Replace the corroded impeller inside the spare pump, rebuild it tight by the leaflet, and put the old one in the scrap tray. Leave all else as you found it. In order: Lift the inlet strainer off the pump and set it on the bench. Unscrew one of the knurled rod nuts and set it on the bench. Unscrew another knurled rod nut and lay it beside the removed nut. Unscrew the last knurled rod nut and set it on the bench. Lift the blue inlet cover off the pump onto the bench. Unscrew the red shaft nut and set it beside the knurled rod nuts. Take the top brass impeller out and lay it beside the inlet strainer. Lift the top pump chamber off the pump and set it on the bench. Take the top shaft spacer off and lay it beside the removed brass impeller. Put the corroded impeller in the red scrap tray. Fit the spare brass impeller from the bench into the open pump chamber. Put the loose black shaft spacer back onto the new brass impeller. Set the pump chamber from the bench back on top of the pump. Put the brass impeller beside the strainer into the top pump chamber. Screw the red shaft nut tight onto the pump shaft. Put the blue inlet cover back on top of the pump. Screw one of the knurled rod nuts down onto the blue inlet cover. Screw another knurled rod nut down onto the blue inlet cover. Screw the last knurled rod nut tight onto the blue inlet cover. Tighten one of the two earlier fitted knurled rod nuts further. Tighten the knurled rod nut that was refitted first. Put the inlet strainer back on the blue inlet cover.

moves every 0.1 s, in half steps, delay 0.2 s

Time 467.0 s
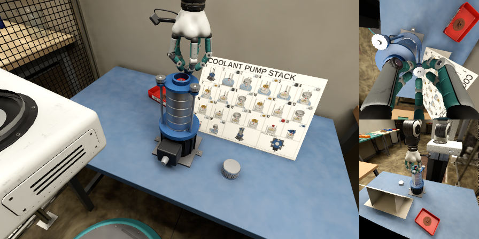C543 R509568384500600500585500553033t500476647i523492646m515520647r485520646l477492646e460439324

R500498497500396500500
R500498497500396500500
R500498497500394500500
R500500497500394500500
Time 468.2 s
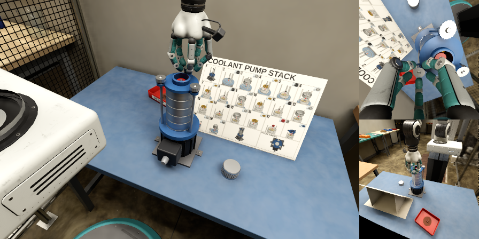C543 R509568384500600500404500529033t500476647i523492646m515520647r485520646l477492646e460439324

R500500497500410500500
R500502497502428501500
R500506497502450501500i501500501
R501508496500474500500t500504500i498501500m498498500r502497500l503501500
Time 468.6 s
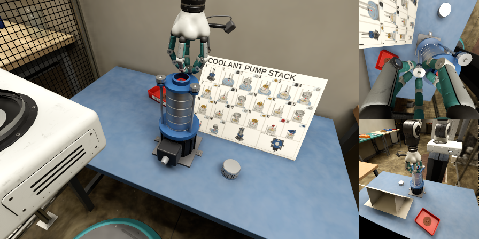C543 R508568384500600500413500451033t500476647i523492646m514520647r485520646l477492646e460439324

R500504497500496500500t500505500i496502500m498497501r503496500l504502500
R500502497500512500500t500505500i495502500l505502500
R500500497501526498500t500505500i496501500m501502501r503496500l505502500
R500500497501546498500t500500499i495501500m501503500r502498500l501500500
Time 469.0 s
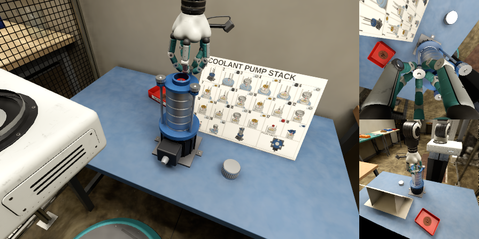C543 R509570384500600500421499439026t500479647i521493646m512516646r487517647l480493647e461440325

R500500497500566500500i495501500r500500499
R498500496500586500500t500505498i496502498m495498498r503495497l506501497
R500500497500598500500t500510496i491505494m492491495r507489494l513504494
R500500497500604500500t500514494i485507490m489485491r511484490l519506490
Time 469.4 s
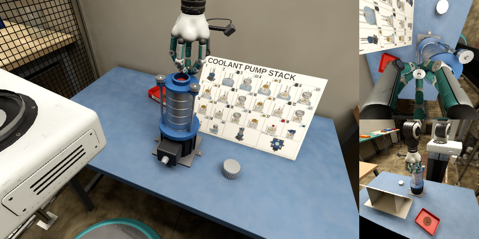C543 R509570384500600499404500473026t500480646i518493648m513517646r488517647l480494647e461439325

R500500497500606500500t500514493i483507489m489485490r511483489l519506489
R498498499501606498500i484507490r510483489
R498498499501606498500l518505489
R498498499500606500500
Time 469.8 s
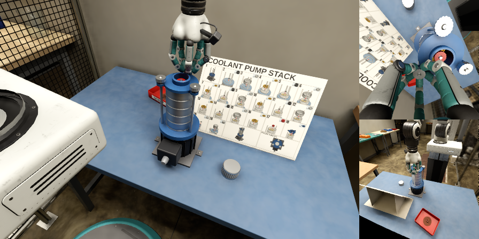C543 R509570384500600500413500549021t500482646i517494646m511515646r489516646l482495646e461440325

R500498497502606501500
R500498497502606501500
R498498499500604500500
R498498499500604500500
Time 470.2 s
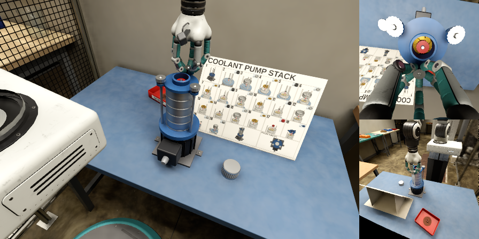C543 R509570384500600500474500597021t500482646i517494646m511515646r489516646l482495646e461439325

R500498497500606500500
R500498497500606500500
R501498498500606500500
R500498497500606500500
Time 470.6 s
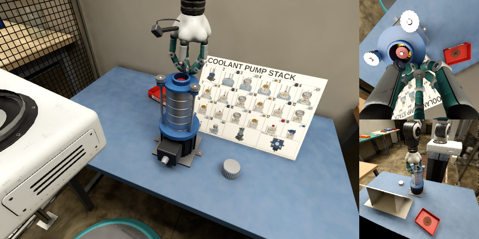C543 R509570384500600500541500591021t500482646i517494646m511515646r489516646l482495646e461439325

R500498497501606498500
R500498497501606498500r509483489
R500498497500606500500
R501498498502606501500
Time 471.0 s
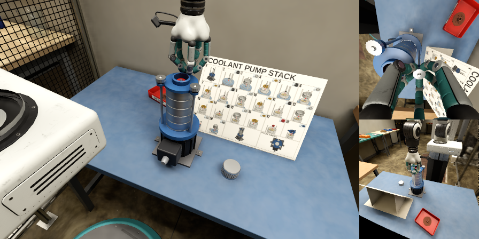C543 R508570384500600500597500525021t500482646i517494646m511515646r489516646l482495646e461439325

R500498497500606500500i484508490r508483490l518503490
R500498497501606498500
R500498497501606498500
R501498496500606500500
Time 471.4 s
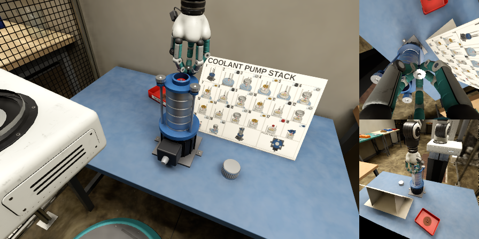C543 R508570384500600500590500457021t500482646i517493646m512515646r490516646l482495646e461440325

R500498497500600500500i485510490m487486490r507482490l518502490
R500498497500592500500
R501498496500576500500
R501498496500554500500i485512489m485488490r502480490l519500490
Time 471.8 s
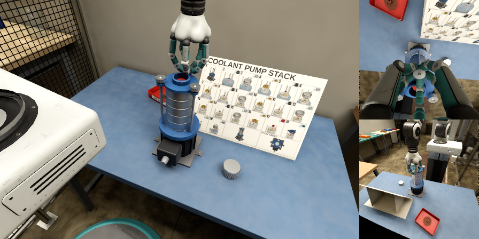C543 R508570385500600500535500406021t500482647i517493646m513514646r491516646l482496646e461440325

R501498496501532498500
R500498497501514498500
Ri485513490m484488490l519499491
hold
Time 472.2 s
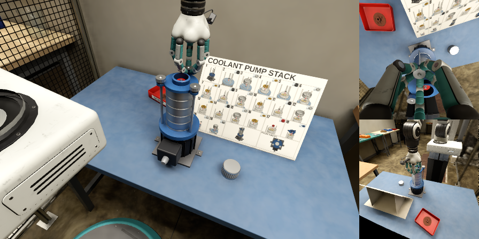C543 R508570384500600500493500400022t500481647i517492646m513514646r491516646l482496646e461440325

Ri485514490m484489490r502480490
Rt500507496i492506495m492494495r503491495l510499495
Rt500499500i499500500m500499500r501500500l500500499
Ri501500500m500501500r499500500l499500500
Rm500501500r499500500
Rt500500499r499500500l500499500
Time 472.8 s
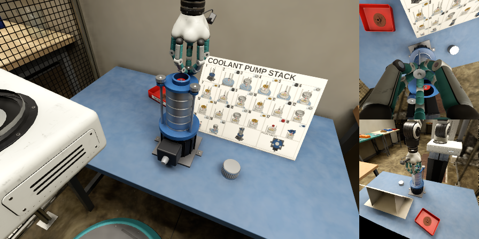C543 R508570385500600500493500400022t500481647i518492646m514514646r491517646l482496647e461439325

Rt500499499i501500499m500501499r498501499l499499499
Rt500496499i504499499m502504499r496503499l496498499
Rt500496500i505499499r496504500
Ri503500500m501502500r496504501
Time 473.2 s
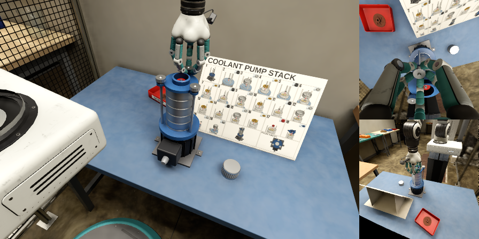C543 R509570384500600500492500400026t500479646i519491646m515516646r490518646l480496646e461439325

Rt500500501i500500501r496504501l499500500
Rm499499500r497504501
Ri499500500r497505502
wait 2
R501488496r498505503
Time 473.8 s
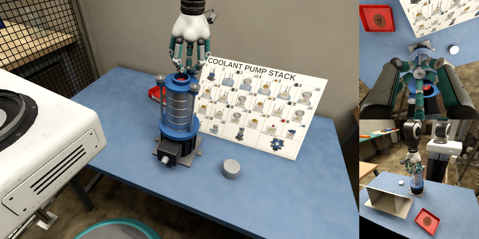C543 R509570385500600500492500400031t500476647i522491646m516518645r487519645l477495646e461439325

R500476494r498506503
R500472497500494500500
R500476497500486500500t500498500i501500501m500502501r500500499l499499501
R500476497500464500500t500497500i503501501m501503501r499498499l498498501
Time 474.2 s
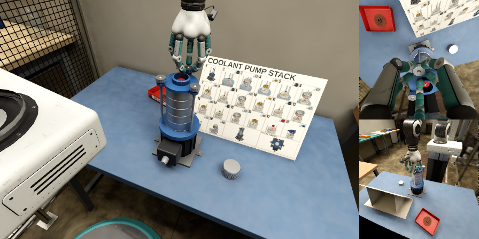C543 R508567384500600500493500400034t500476647i522491646m516517645r486524648l477495646e460439324

R497474495500438500500t500498499i503501500m500503501r499497499
R491474492500418500500l499498500
R486478488500406500500
R483484486502402501500i501500500m500501500
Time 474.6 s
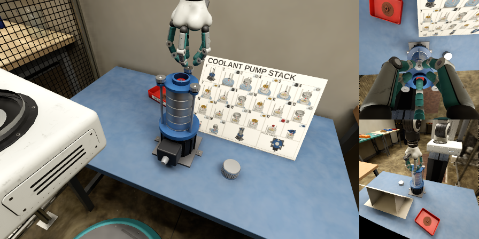C543 R508562384500600500527500404036t500474647i524491647m516520646r485522647l475493647e458437321

R482488481500400500500
R482490481500400500500
R480492483499400502500
R480490483499400502500
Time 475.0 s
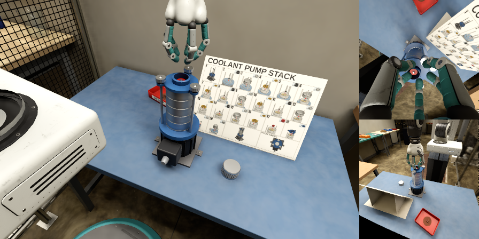C543 R504558381501600500585499447036t500474646i525492646m515521646r484522647l475492647e454435317

R479490482500400500500
R479490482500400500500
R479492482500400500500
R482492481500402500500
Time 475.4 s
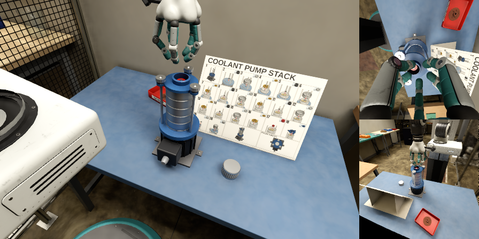C543 R500557378500600500599500510037t500474646i525492646m516521646r484522647l475492647e451433313

R480492480499402502500
R480490483499400502500
R480492483500400500500
R480492480500400500500
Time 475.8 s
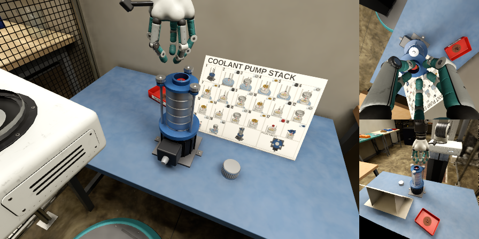C543 R495555374500600500558500581037t500474646i525492646m516521646r484522647l475492647e447432309

R480494480500402500500
R480500483500406500500
R483510486499416502500
R491516489499442502500
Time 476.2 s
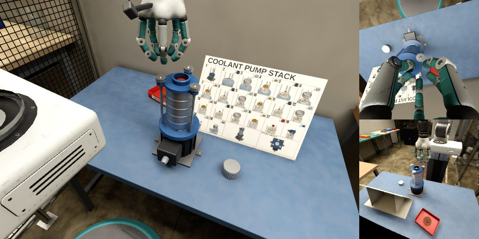C543 R491554371500600500488500599037t500474646i525492646m516521646r484522647l475492647e443431304

R495518493500470500500
R498512496
R500504497500498500500
hold
